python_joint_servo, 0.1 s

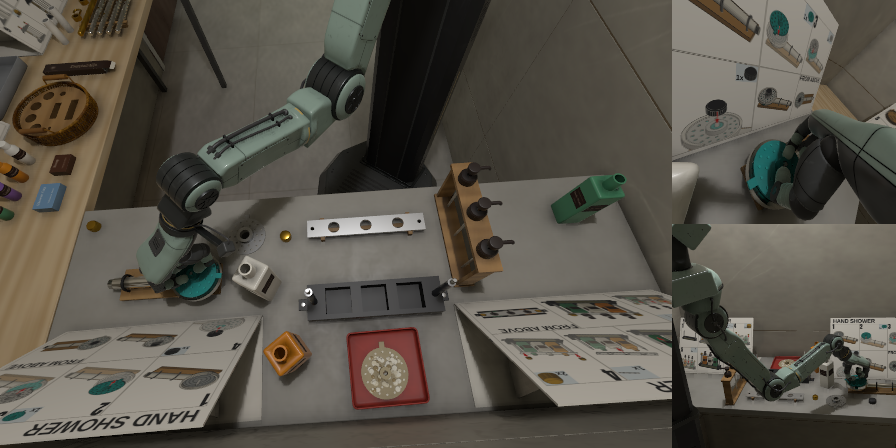R joints 5 24 84 -10 -73 16, 735 -76 855, -1 -1 -100, 93 -36 -1, 7, tips 22 37 128, 24 72 131, 8 54 76, -14 52 67. Torso joints 654. Base. Camera 676 273 1468, -31 -24 -92, -57 82 -3
arm.servo_j([0.089, 0.425, 1.465, -0.182, -1.275, 0.272])
arm.gripper.move(0.007)
arm.move_thumb(0.022, 0.037, 0.128)
arm.move_index(0.024, 0.072, 0.131)
arm.move_middle(0.008, 0.054, 0.076)
arm.move_ring(-0.014, 0.052, 0.067)
torso.move(0.654)
base.move(0.000, 0.000, 0.000)

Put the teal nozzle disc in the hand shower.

arm.servo_j([0.157, 0.426, 1.458, 0.043, -1.239, -0.069])
arm.gripper.move(0.000)
arm.move_thumb(0.023, 0.046, 0.124)
arm.move_index(0.026, 0.062, 0.126)
arm.move_middle(0.008, 0.053, 0.076)
